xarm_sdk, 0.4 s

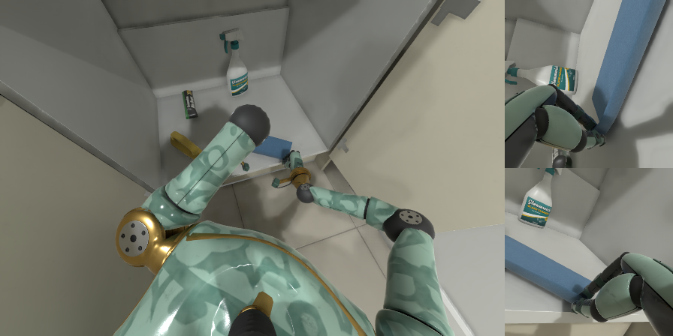R 463 78 25, 31 47 -83, 90 13 41, 0, tips 13 31 105, 14 43 105, 5 38 53. L 433 306 25, 11 51 -85, -97 -13 -20, 0, tips 12 -31 105, 15 -44 106, 5 -38 53. Camera 112 31 576, 42 22 -88, 47 -89 0
right.set_servo_cartesian([462.9, 77.7, 25.1, 153.9, -22.7, 108.6])
right.set_gripper_position(0)
right.move_thumb(13.5, 31.2, 105.1)
right.move_index(14.0, 42.6, 105.3)
right.move_middle(5.1, 38.1, 53.0)
left.set_servo_cartesian([433.2, 305.9, 25.4, -166.7, 29.0, -75.9])
left.set_gripper_position(0)
left.move_thumb(12.2, -31.4, 105.5)
left.move_index(14.5, -43.5, 105.7)
left.move_middle(5.2, -37.8, 52.9)

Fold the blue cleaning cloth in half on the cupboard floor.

right.set_servo_cartesian([458.7, 76.6, 21.7, 154.0, -22.6, 108.6])
right.move_thumb(14.2, 47.3, 99.3)
right.move_index(17.2, 27.4, 98.7)
right.move_middle(5.1, 37.6, 53.2)
left.set_servo_cartesian([428.7, 305.6, 21.2, -167.0, 28.9, -75.9])
left.move_thumb(13.9, -48.2, 99.6)
left.move_index(16.8, -27.1, 98.8)
left.move_middle(5.2, -37.3, 53.0)
